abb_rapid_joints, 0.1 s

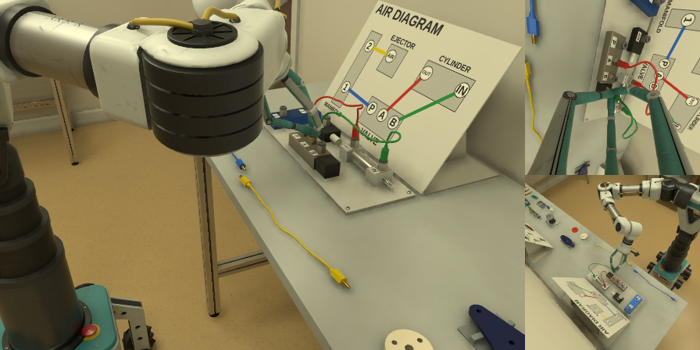R joints 89 59 -81 124 -123 81 -98, 576 -199 100, 57 -3 -82, 78 -28 56, 2, tips 0 -3 196, 9 3 198, -10 2 199. Torso joints 280. Base. Camera 162 -897 494, 35 78 -52, 91 -41 0
MoveAbsJ [89.2,59.4,-81.2,123.7,-123.3,80.9,-97.8], vmax, fine, tool0;
g_MoveTo 2.1;
Set_thumb [0.0,-2.9,196.4];
Set_index [8.8,2.7,198.4];
Set_middle [-9.9,2.3,198.5];
Set_torso [279.8];
Set_base [0.0,0.0,0.0];

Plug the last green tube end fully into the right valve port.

MoveAbsJ [89.1,53.9,-84.8,129.1,-139.5,87.7,-93.6], vmax, fine, tool0;
g_MoveTo 0.0;
Set_thumb [0.0,3.4,193.8];
Set_index [-7.1,-4.2,191.5];
Set_middle [6.5,-4.2,191.5];
